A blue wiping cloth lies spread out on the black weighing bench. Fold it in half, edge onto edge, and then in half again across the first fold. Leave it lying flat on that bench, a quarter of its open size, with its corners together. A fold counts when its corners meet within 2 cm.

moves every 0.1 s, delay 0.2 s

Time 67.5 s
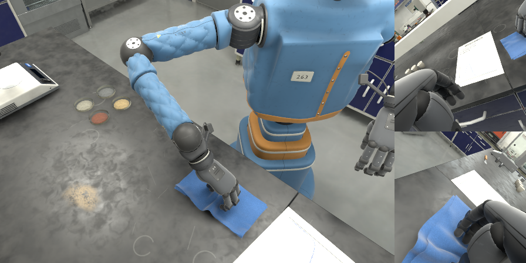C548 R512681353500600499580499440039t516514623i526571625m506569624r486568621e452613428 L602646360500600500541500591060t517491624i527415625m506415624r484415621e690612385

Rt501507500i500495500m500496500r500495500
Ri500495500m500496500r500495500
Rt500507500i500495500m500496500r500495500
Rt500507500i500495500m500496500r500495500
Rt500507500i500495500m500496500r500494500
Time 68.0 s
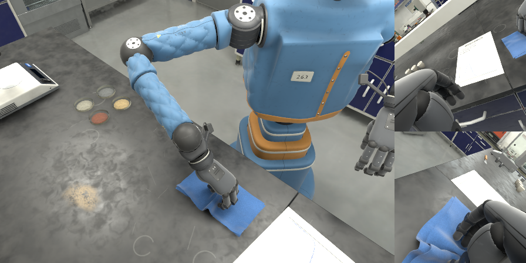C548 R512681353500600499580500440029t516518624i525564625m506563624r486561621e452613428 L602646360500600500541500591060t517491624i527415625m506415624r484415621e690612385

Rt501508500i500495500m500496500r500494500
Rt501508500i499495500m500495500r501494500
Rt501508500i499494500m500495500r501494500
Rt501508500i499494500m500495500
Rt501508499i499494499m500495500
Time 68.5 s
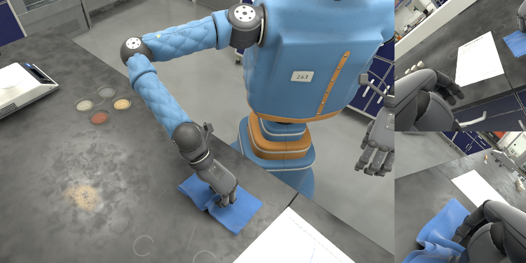C548 R512681353500600499580500440016t516524624i524557625m506557624r487552621e452613428 L602646360500600500541500591060t517491624i527415625m506415624r484415621e690612385

Rt501504499i499494499m500495500
Rm500495500
Rt502516496i499493497m500497498
Rt504530489i499485493m500495496
Rt505540482i498480489m500492494
